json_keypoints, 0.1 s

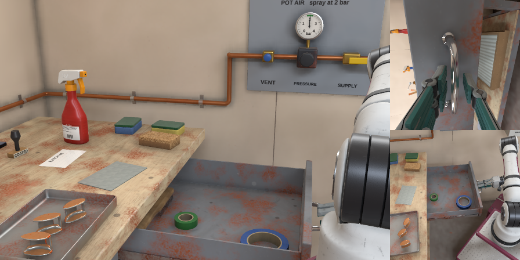R -1 -332 51, 67 -69 -25, -18 18 -97, 26. Camera 729 300 571, -47 -83 -30, -87 49 -1
{"arm": {"points": [-81.9, -249.1, 81.4, 3.1, -336.4, 72.9, -5.1, -328.1, 28.6]}}

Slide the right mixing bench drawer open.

{"arm": {"points": [-81.9, -249.3, 81.5, 4.4, -338.0, 80.2, -6.4, -327.0, 21.6]}}
